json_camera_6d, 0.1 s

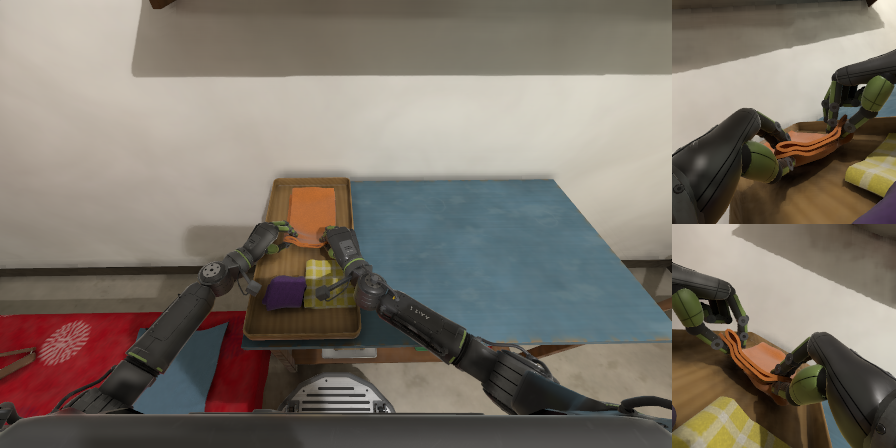R -30 47 716, -37 -1 93, -18 -98 -8, 2, tips 15 34 126, 26 49 125, 8 52 126, -11 43 56, -22 42 51. L -130 40 720, 56 3 83, -27 95 14, 5, tips 16 -37 124, 24 -57 125, 6 -57 125, -10 -43 56, -22 -41 51. Base. Head 0 51. Camera 1412, 0 -62 -78
{"right": {"position": [-0.030, 0.047, 0.716], "rotation": [-0.911, 0.197, -0.363, -0.180, -0.980, -0.081], "gripper": 0.002, "thumb": [0.015, 0.034, 0.126], "index": [0.026, 0.049, 0.125], "middle": [0.008, 0.052, 0.126], "ring": [-0.011, 0.043, 0.056], "little": [-0.022, 0.042, 0.051]}, "left": {"position": [-0.130, 0.040, 0.720], "rotation": [0.783, 0.303, -0.543, -0.269, 0.952, 0.143], "gripper": 0.005, "thumb": [0.016, -0.037, 0.124], "index": [0.024, -0.057, 0.125], "middle": [0.006, -0.057, 0.125], "ring": [-0.010, -0.043, 0.056], "little": [-0.022, -0.041, 0.051]}, "base": [0.000, 0.000, 0.000], "head": [0.002, 0.899]}

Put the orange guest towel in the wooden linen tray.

{"right": {"position": [-0.029, 0.049, 0.716], "rotation": [-0.908, 0.206, -0.365, -0.186, -0.978, -0.089], "gripper": 0.000, "thumb": [0.018, 0.061, 0.116], "index": [0.021, 0.038, 0.121], "middle": [0.005, 0.040, 0.119], "ring": [-0.011, 0.043, 0.056], "little": [-0.021, 0.041, 0.051]}, "left": {"position": [-0.131, 0.042, 0.720], "rotation": [0.783, 0.303, -0.543, -0.269, 0.952, 0.144], "gripper": 0.000, "thumb": [0.017, -0.055, 0.117], "index": [0.022, -0.047, 0.121], "middle": [0.005, -0.048, 0.121], "ring": [-0.010, -0.044, 0.056], "little": [-0.021, -0.041, 0.051]}, "base": [0.000, 0.000, 0.000], "head": [0.002, 0.897]}
